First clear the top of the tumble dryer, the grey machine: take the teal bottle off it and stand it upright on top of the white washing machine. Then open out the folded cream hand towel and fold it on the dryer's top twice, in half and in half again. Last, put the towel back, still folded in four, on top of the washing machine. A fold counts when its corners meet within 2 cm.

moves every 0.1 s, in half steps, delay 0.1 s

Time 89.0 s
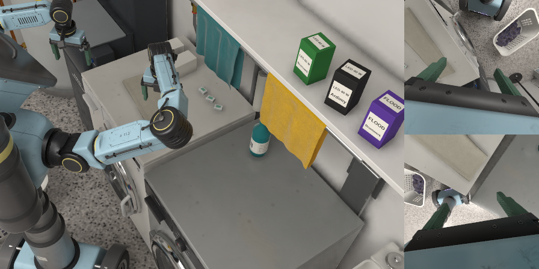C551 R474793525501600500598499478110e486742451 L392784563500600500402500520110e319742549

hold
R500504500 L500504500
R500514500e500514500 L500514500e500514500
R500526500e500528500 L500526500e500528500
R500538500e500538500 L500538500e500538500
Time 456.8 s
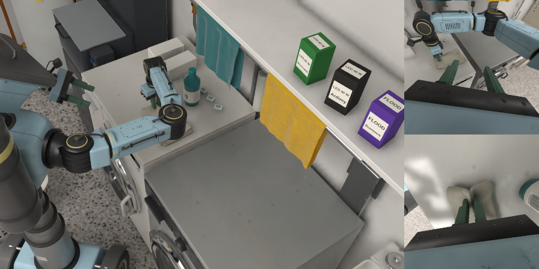C551 R462847571500600500580500559013e482790499 L413788520588547498494507400058e313801558

R465526545
R480530522
R498530501
R504518494
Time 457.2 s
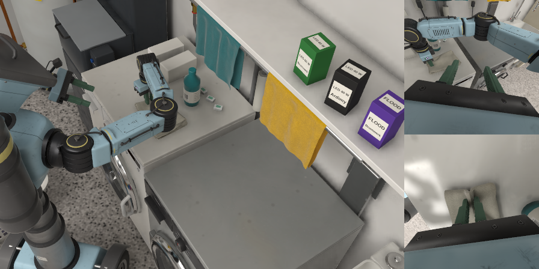C551 R455853580500600500580500560013e475793508 L413788521588547498494507400058e313801558

hold
hold
hold
R500500500500498500500
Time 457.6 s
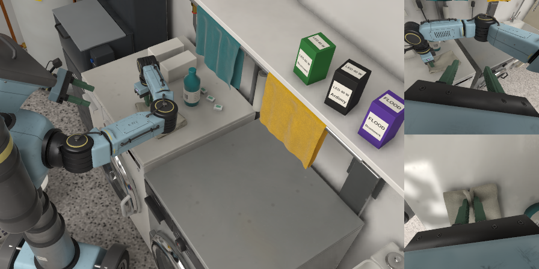C551 R456854580500600500580500560013e476793508 L413788520588547498494507400058e313801558

hold
hold
hold
R500500500
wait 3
R500502500500498500540
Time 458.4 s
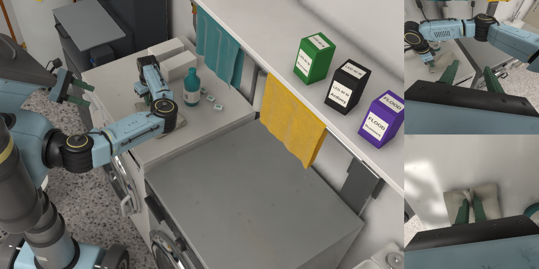C551 R456854580500600500580500560013e476793508 L413788520588547498494507400058e313801558

R500502500500500500540
R500502500500500500538
hold
hold
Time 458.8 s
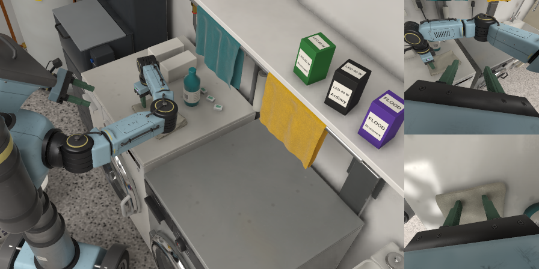C551 R456854580500600500580500561054e476793508 L413788520588547498494507400058e313801558

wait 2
R502492499500502500500
R503480497497502499500
R505460490
R506438481500500500507
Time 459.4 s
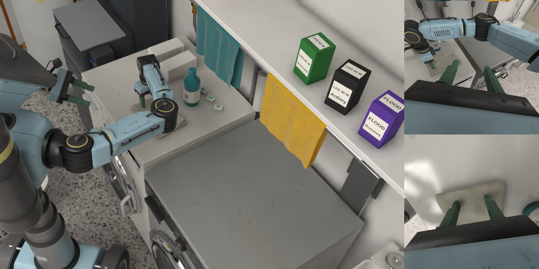C551 R456852580500600500580500560056e476792508 L413788520588547498494507400058e313801558

R513434459
R519442435500502500507
R523450419
R524452414498500501505
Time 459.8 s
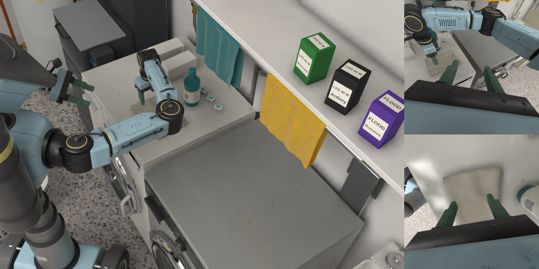C551 R458839571500600500580500559069e482788500 L413788520588547498494507400058e313801558

R524454414
R524454414498500501505
R524458421e528478426
R522462426
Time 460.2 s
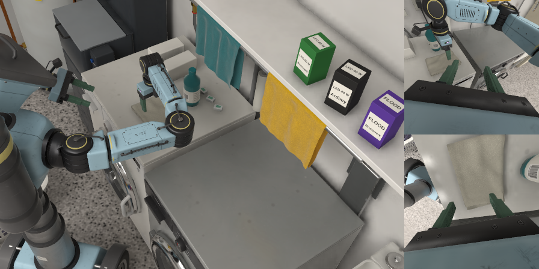C551 R464829553500600500580500559079e491784484 L413788520588547498494507400058e313801558

R515470441
R511478460
R507488478
hold
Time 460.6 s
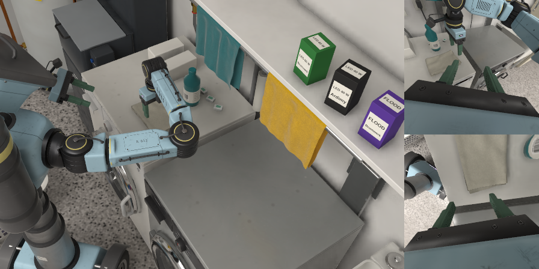C551 R467822540500600500581500559079e494781471 L413788520588547498494507400058e313801558

hold
R500500500
hold
hold
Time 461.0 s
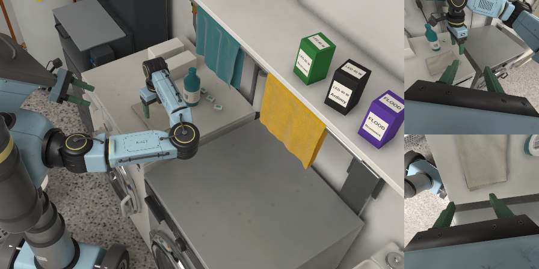C551 R467822539500600500580500559079e494781470 L413788520588547498494507400058e313801558

hold
hold
hold
hold
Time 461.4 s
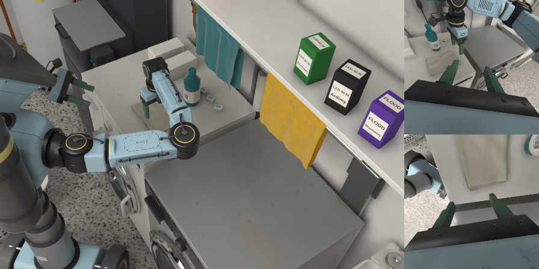C551 R467822539500600499580500559079e494781470 L413788520588547498494507400058e313801558

done
